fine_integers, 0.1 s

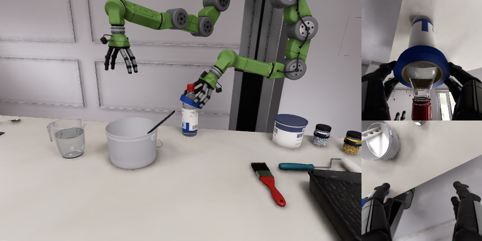R 655 -217 305, 0 1 -100, 32 -95 -1, 126, tips 18 -74 147, 18 74 147, -18 74 147, -18 -74 147. L 413 13 174, 66 -19 -73, 28 96 0, 99, tips 18 58 148, 18 -56 147, -18 -55 147, -18 57 147. Camera 1098 768 467, -59 -72 -36, -78 62 2
65470,-21666,30461,-30934,-5103,-9,12610,1842,-7383,14668,1842,7366,14673,-1842,7366,14673,-1842,-7365,14673,41343,1259,17362,3339,23635,-1282,9857,1811,5818,14756,1842,-5639,14696,-1842,-5534,14722,-1842,5694,14731

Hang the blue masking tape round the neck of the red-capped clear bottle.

65536,-21679,30436,-30935,-5104,0,12610,1842,-7381,14668,1842,7362,14674,-1842,7362,14674,-1842,-7362,14674,41442,1288,16941,3345,23665,-1276,8559,1813,5925,14754,1842,-5740,14697,-1842,-5639,14727,-1842,5804,14734
